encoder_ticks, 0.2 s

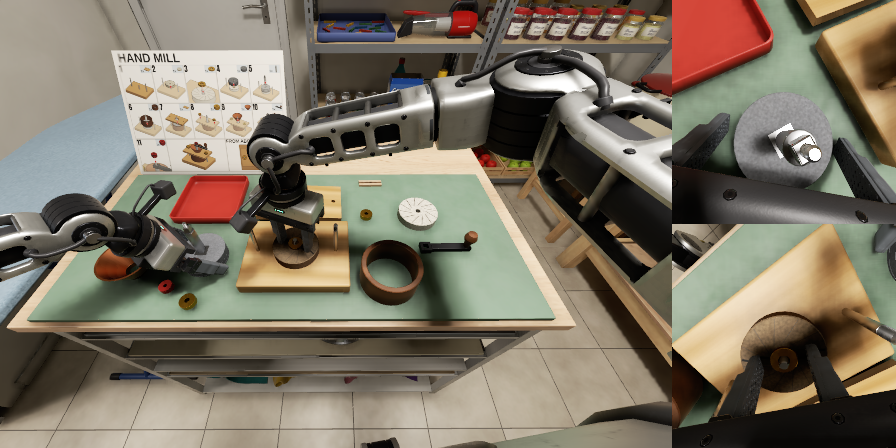R joints 90 8 -104 85 -89 76 -73, 429 25 72, 0 0 -100, 49 87 0, 46. L joints 63 64 -85 109 -107 47 0, 456 214 32, 33 -36 -87, -74 -68 0, 110. Torso joints 473. Base. Head -8 49. Camera 117 -11 473, 65 -9 -76, -14 -99 0
3071,2134,860,3015,1035,2910,1217,46,2766,2771,1081,3289,826,2582,2043,110,473,0,0,2048,1958,2607

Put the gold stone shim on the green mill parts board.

3070,2134,860,3014,1034,2908,1216,20,2766,2771,1081,3288,827,2583,2042,110,473,0,0,2048,1958,2607
